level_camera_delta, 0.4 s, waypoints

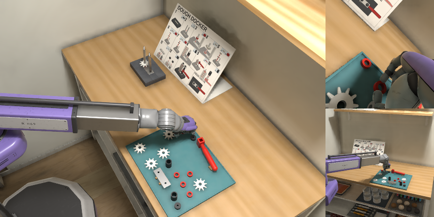R 91 1144 791, 0 100 0, 78 0 63, 2, tips 18 31 104, 18 64 104, 7 33 76, -8 29 69, -17 31 61. Base. Camera 1172, 0 78 63, 100 0 0

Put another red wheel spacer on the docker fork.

R487469522500502501498t499502499i500497499m500500500r500500499l501500501
